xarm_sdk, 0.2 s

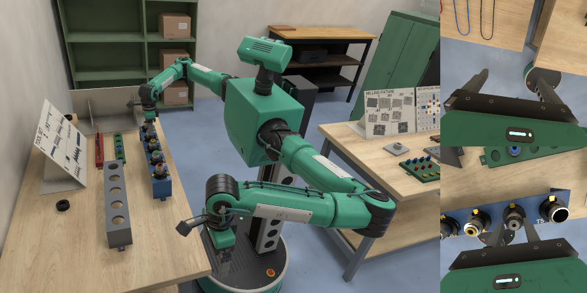R 467 -343 157, 0 0 -100, -1 -100 0, 44. L 437 548 306, 0 0 -100, 0 -100 0, 110. Base. Camera 640 979 960, -33 -76 -56, -94 34 9
right.set_servo_cartesian([467.1, -343.2, 157.1, -180.0, -0.1, -0.5])
right.set_gripper_position(337)
left.set_servo_cartesian([436.6, 547.8, 305.9, 179.9, 0.1, 0.0])
left.set_gripper_position(850)
base.move(0.0, 0.0, 0.0)

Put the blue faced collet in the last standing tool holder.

right.set_servo_cartesian([466.9, -343.4, 161.5, -180.0, -0.2, -0.5])
left.set_servo_cartesian([436.5, 547.7, 306.1, 180.0, 0.0, 0.0])
